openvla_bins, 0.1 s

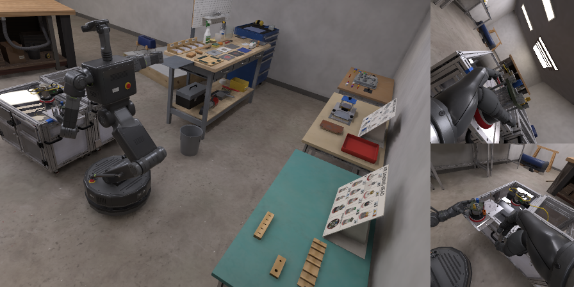R -907 -491 2229, -18 97 16, -98 -19 3, 20, tips 15 29 124, 24 64 125, 6 65 125, -10 40 66, -21 39 59. L -1155 -250 2136, -6 -72 69, 99 3 12, 96, tips 13 15 122, 22 -111 122, 4 -113 124, -13 -118 118, -31 -110 98. Base. Camera 1840, 14 -81 -56

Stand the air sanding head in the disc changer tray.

128 128 128 128 128 128 54 128 128 128 128 128 128 128 128 128 128 128 128 128 128 128 129 132 118 128 128 128 255 128 128 128 128 128 128 128 128 128 128 128 128 128 128 128 128 128 128
